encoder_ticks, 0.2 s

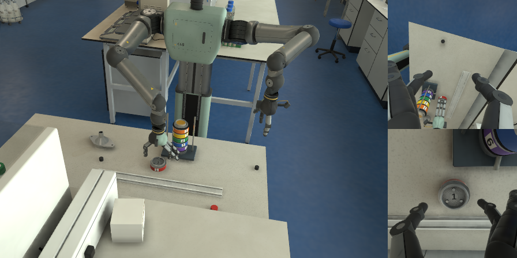R joints 81 14 -117 82 -60 -5 63, 511 -75 72, 0 -1 -100, -9 100 -1, 101, tips 0 -60 145, 23 103 129, 0 58 147, -23 103 129. L joints 121 65 -125 106 -80 11 -40, 479 409 319, -1 -1 -100, 98 19 -1, 79, tips 0 49 145, 23 -102 129, 0 -48 147, -23 -102 129. Torso joints 883. Base. Camera 1762 244 1162, -81 -10 -58, -17 98 7
2966,2212,716,2981,1364,1986,2767,101,0,-60,145,23,103,129,0,58,147,-23,103,129,3430,2782,621,3257,1137,2178,1588,79,0,49,145,23,-102,129,0,-48,147,-23,-102,129,883,0,0,2048

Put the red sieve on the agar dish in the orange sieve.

2963,2211,715,2979,1368,1982,2765,101,0,-60,145,23,103,129,0,59,147,-23,102,129,3432,2791,604,3227,1145,2172,1547,80,0,50,145,23,-102,130,0,-48,147,-23,-102,130,883,0,0,2048
